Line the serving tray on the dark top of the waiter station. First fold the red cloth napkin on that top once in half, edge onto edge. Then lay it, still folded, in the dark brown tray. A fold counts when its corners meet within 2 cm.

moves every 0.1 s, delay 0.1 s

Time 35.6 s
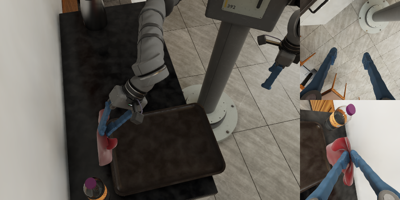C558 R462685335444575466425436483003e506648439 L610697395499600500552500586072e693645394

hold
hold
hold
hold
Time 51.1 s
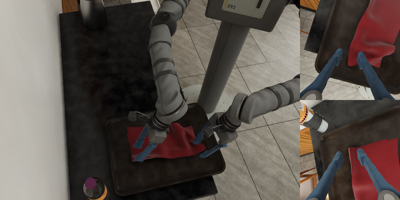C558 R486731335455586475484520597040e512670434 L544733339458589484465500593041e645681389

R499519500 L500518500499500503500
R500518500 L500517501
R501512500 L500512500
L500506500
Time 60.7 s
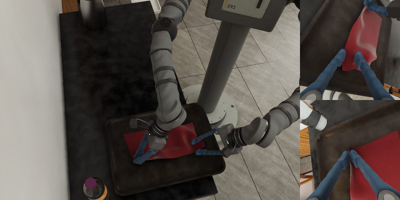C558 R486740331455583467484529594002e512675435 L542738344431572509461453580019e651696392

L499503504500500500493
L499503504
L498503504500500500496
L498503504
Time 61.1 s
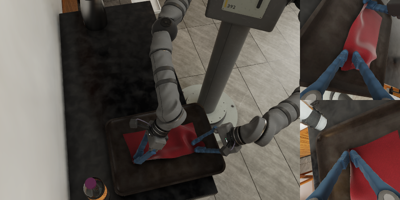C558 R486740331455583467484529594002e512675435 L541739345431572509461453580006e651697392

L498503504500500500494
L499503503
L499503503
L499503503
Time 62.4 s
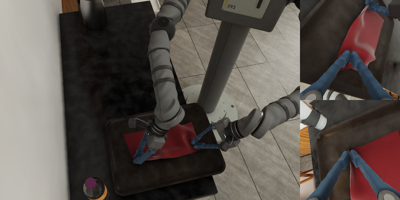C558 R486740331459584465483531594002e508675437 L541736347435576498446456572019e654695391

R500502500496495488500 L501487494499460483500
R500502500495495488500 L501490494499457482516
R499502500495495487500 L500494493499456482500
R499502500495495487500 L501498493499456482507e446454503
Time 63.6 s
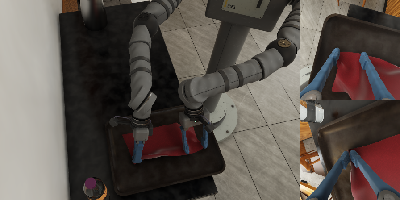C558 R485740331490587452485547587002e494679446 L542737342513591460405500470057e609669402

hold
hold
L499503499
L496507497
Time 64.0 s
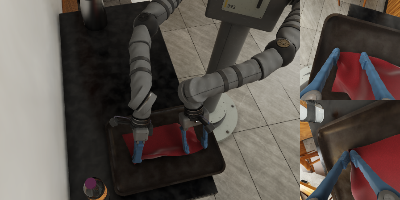C558 R485740331490587452485547587002e494679446 L541737342513591460405500470057e609670402

L495510496
L496510496500499500500
L499508497
L500506498
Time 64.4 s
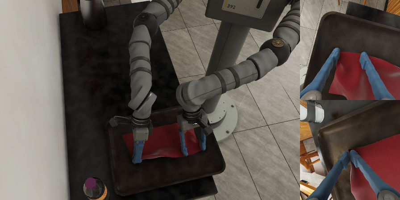C558 R485740331490587452485547587002e494679446 L540741341513591460405500469057e606672405

L500504498
L500504498
hold
hold
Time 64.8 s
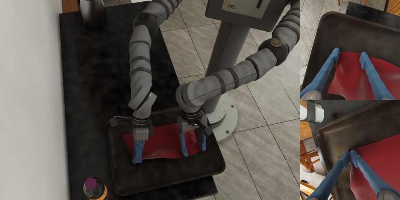C558 R485740331490587451485547587002e494679446 L540741341513591460405500469057e605672405

L500504499500500500493
L500504499500500500490
hold
hold
L500504500500500500497
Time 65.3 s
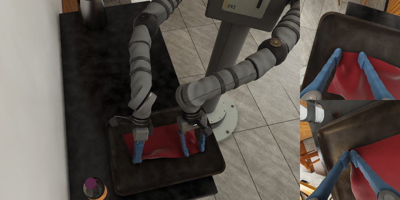C558 R485740331490587451485547587002e494679446 L540741340513591460405500469047e605672406

hold
hold
L500504500500500500493
L499504499
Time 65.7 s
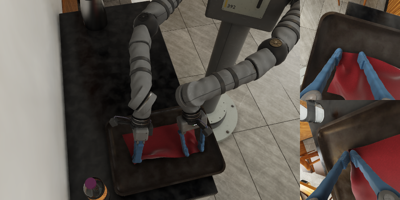C558 R485740331490587451485547587002e494679446 L540741340513590460405500469038e605672406

L498504499501500500492
L497504499
L497504499500500500493
L497504499
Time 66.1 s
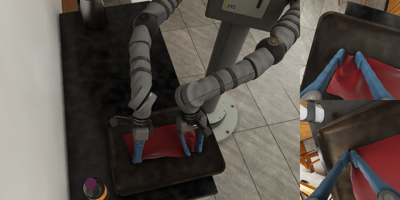C558 R485740331490587451485547587002e494679446 L539741340513591460405500469023e603673407

L497503499500500500490
L496504498500500500490
L496503498500500500495
L496504498
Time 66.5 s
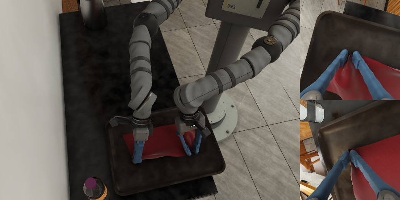C558 R486740331490587451485547587002e494679446 L538741340513591460405500469008e600673410

L497503498
L495503497500501501495
L495504498
L497505499500500500500
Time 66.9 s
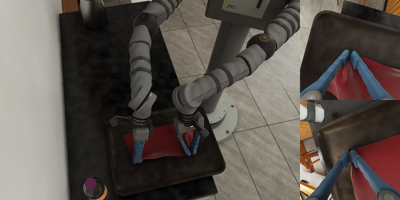C558 R486740331491587451485547587002e494679446 L537741339512591460405500470002e596674413

hold
hold
hold
hold
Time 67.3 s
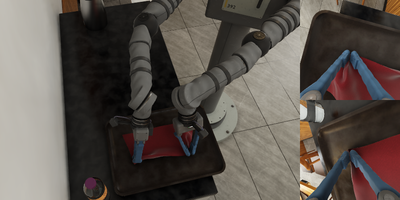C558 R486740331490587451485547587002e494679446 L536741339513591460405500469002e593674416

R499489505501500499500 L498487504
R497475511503500500500 L497470509500501500500
R495462517504500500500 L497455515500502500500
R495458522506499501500 L497451521501502500500
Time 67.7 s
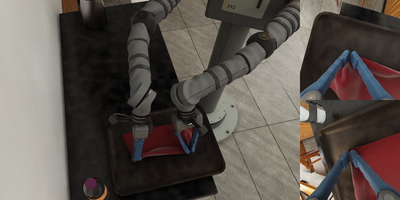C558 R485734334490588453485545588002e490675448 L535733341512590459404499470002e599669410

R494461526507499500500 L496453525
R493462530507499500500 L495455529501501499500
R492464534507499501500 L494457533501501499500
R492466536507499501500 L493460536
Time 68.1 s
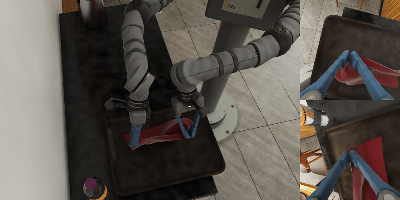C558 R483721344490591459483539591002e484666453 L533718351512590459404500472002e604658406

R491468539507500501500 L492463538501501500500
R490470541506500500500 L492465540
R490472543505500500500 L491467541501502500500
R490475541 L491471541
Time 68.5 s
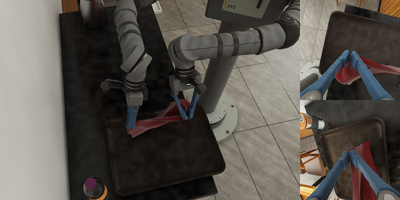C558 R479709359489593465483532593002e476659462 L530704366511591459403500474002e605648407

R493482530 L493480530
hold
hold
R499500501501500500500
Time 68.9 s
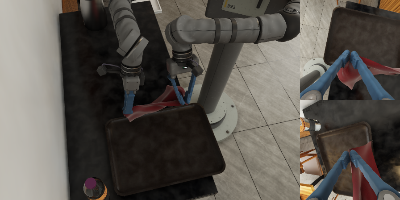C558 R478706365489594467483531593002e472657468 L529700371511591460403500474002e604644409

hold
R500500500 L500500500
hold
hold
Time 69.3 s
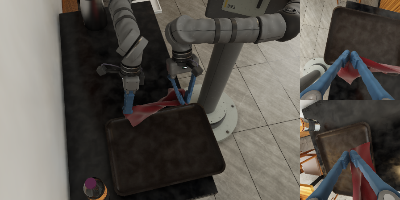C558 R478706365489594467483531594002e472656468 L529700371511591460403500474002e604644409

hold
hold
hold
hold
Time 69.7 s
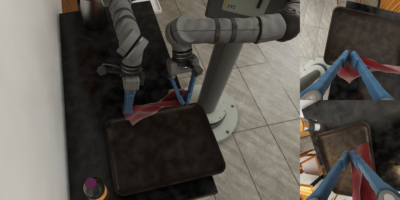C558 R478706365489594467483531594002e472657468 L529700371511591460403500474002e604644409

hold
hold
hold
hold
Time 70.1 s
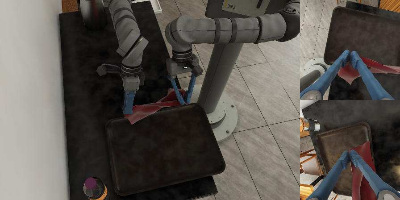C558 R478706365489594467483531594002e472656468 L529700371511591460403500474002e604644409

hold
hold
hold
hold
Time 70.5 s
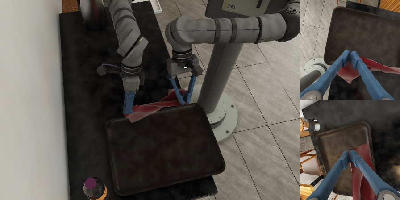C558 R478706365489594467483531594002e472656468 L529700371511591460403500474002e604644409

hold
hold
hold
hold
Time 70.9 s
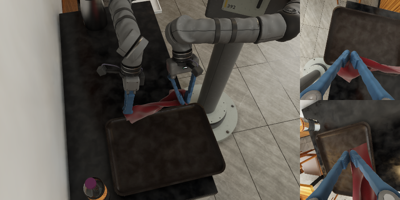C558 R478706365489594467483531594002e472656468 L529700371511591460403500474002e604644409

hold
hold
hold
hold
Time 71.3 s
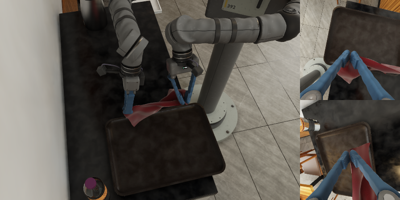C558 R478706365489594467483531594002e472656468 L529700371511591460403500474002e604644409

hold
hold
hold
hold
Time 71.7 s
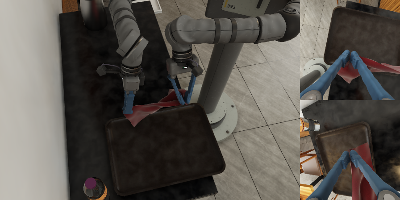C558 R478706365489594467483531594002e472656468 L529700371511591460403500474002e604644409

hold
hold
hold
hold
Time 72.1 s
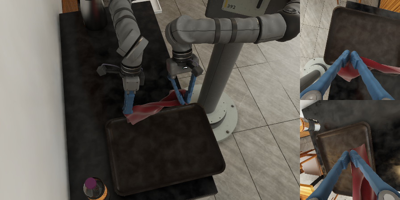C558 R478706365489594467483531594002e472656468 L529700371511591460403500474002e604644409

hold
hold
hold
hold
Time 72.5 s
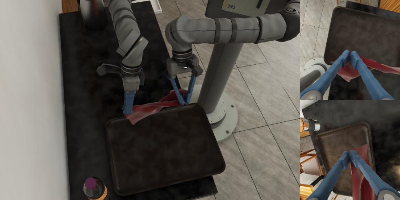C558 R478706365489594467483531594002e472656468 L529700371511591460403500474003e604644409

hold
hold
hold
hold
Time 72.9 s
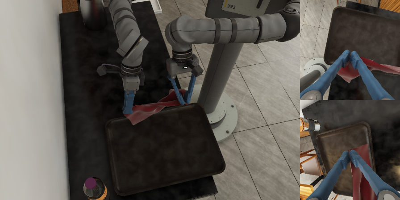C558 R478706365489594467483531594002e472656468 L529700371511591460403500474002e604644409

hold
hold
hold
hold
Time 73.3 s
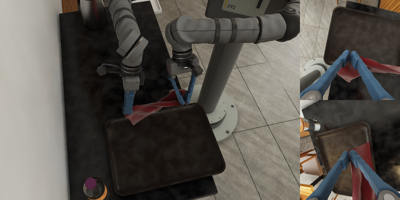C558 R478706365489594467483531594002e472657468 L529700371511591460403500474002e604644409

hold
hold
hold
hold
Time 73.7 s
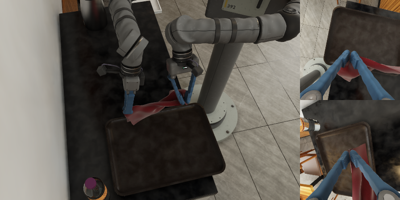C558 R478706365489594467483531594002e472656468 L529700371511591460403500474002e604644409

hold
hold
hold
hold
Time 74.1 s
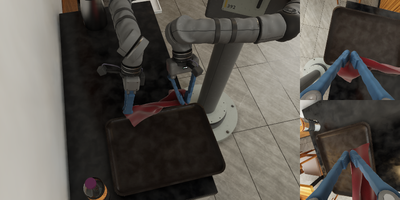C558 R478706365489594467483531594002e472656468 L529700371511591460403500474002e604644409

hold
hold
hold
hold
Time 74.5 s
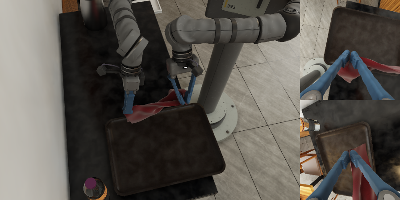C558 R478706365489594467483531594002e472656468 L529700371511591460403500474002e604644409

hold
hold
hold
hold
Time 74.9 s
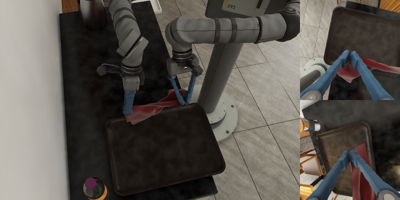C558 R478706365489594467483531594002e472656468 L529700371511591460403500474002e604644409

hold
hold
hold
hold
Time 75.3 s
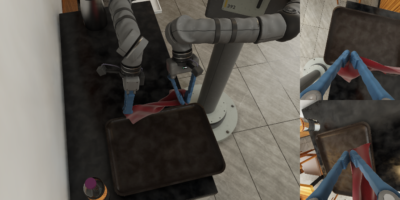C558 R478706365489594467483531594002e472656468 L529700371511591460403500474002e604644409

hold
hold
hold
hold
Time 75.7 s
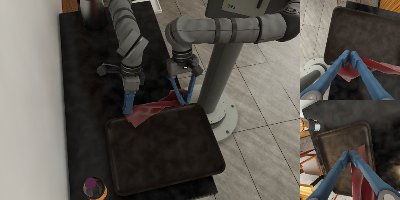C558 R478706365489594467483531594002e472657468 L529700371511591460403500474002e604644409

hold
hold
hold
hold
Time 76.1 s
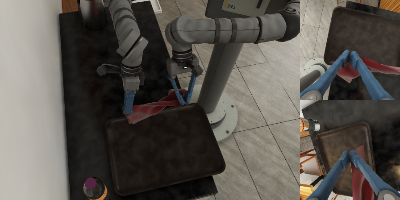C558 R478706365489594467483531594002e472656468 L529700371511591460403500474002e604644409

hold
hold
hold
hold
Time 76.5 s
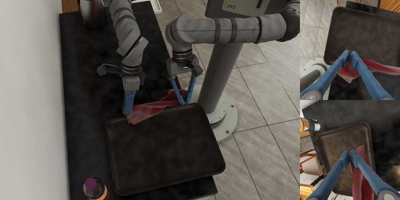C558 R478706365489594467483531594002e472656468 L529700371511591460403500474002e604644409

hold
hold
hold
hold
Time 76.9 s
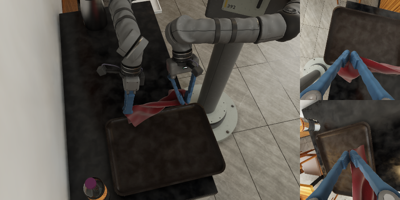C558 R478706365489594467483531594002e472657468 L529700371511591460403500474002e604644409

hold
hold
hold
hold
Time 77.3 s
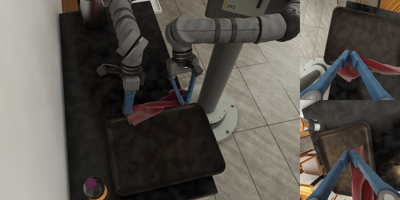C558 R478706365489594467483531594002e472656468 L529700371511591460403500474002e604644409

hold
hold
hold
hold
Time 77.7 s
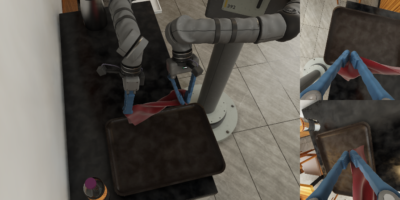C558 R478706365489594467483531594002e472657468 L529700371511591460403500474002e604644409

hold
hold
hold
hold
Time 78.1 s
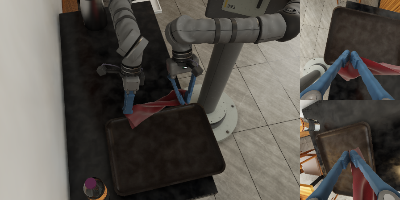C558 R478706365489594467483531594002e472656468 L529700371511591460403500474002e604644409

hold
hold
hold
hold
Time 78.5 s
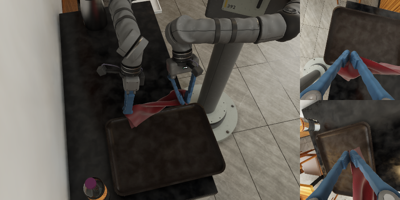C558 R478706365489594467483531594002e472656468 L529700371511591460403500474002e604644409

hold
hold
hold
hold
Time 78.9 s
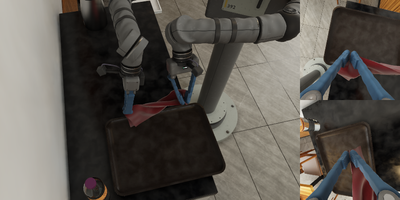C558 R478706365489594467483531594002e472656468 L529700371511591460403500474002e604644409

hold
hold
hold
hold
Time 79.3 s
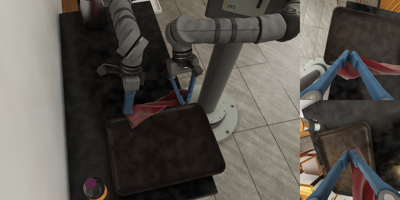C558 R478706365489594467483531594002e472657468 L529700371511591460403500474002e604644409

hold
hold
hold
hold
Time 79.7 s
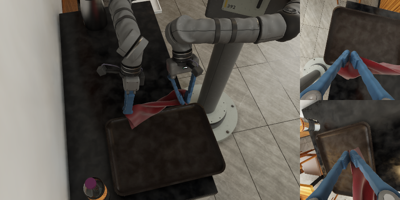C558 R478706365489594467483531594002e472657468 L529700371511591460403500474002e604644409

hold
hold
hold
hold
hold
